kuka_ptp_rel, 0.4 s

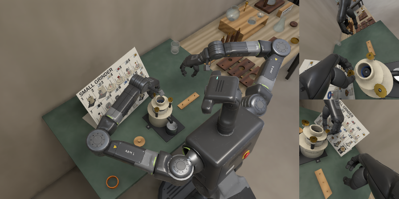R joints 128 72 -106 130 -91 62 -149, 407 -220 1002, 0 0 -100, 87 50 0, 26, tips 15 26 124, 24 67 125, 6 67 125, -10 40 66, -22 40 60. L joints 99 34 -81 108 92 -63 7, 442 3 982, 0 0 -100, -36 93 0, 15, tips 18 -32 124, 24 -62 126, 5 -61 125, -10 -42 56, -22 -42 51. Torso joints 230. Base. Camera -160 529 2078, 44 -37 -82, -65 -76 -1

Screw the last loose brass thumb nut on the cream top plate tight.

R: PTP_REL {A1 -0.02, A2 -0.06, A3 -0.01, A4 -0.04, A5 -0.02, A6 -0.02, A7 0.02}
R: GRIP(25.7)
L: PTP_REL {A1 -1.97, A2 -1.35, A3 2.25, A4 -4.60, A5 7.41, A6 -2.90, A7 -15.55}
L: GRIP(0.0)
L: SET_thumb({thumb_x -1.5, thumb_y -2.8, thumb_z -2.1})
L: SET_middle({middle_x 0.5, middle_y 1.5, middle_z -0.8})
